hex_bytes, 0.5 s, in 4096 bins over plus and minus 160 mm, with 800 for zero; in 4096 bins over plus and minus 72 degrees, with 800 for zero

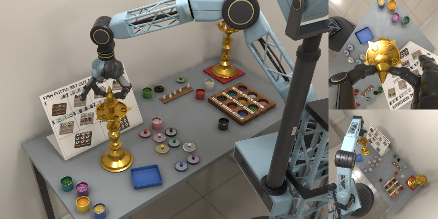R -203 936 1238, 0 100 -2, -97 1 22, 30, tips 0 -29 158, 30 101 173, 0 25 159, -30 106 172. Base. Camera 1284, 0 63 78, 100 0 0

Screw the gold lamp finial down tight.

7E97F380480D7FEB68EF08008008008007B582380080080080082C7EA800800800
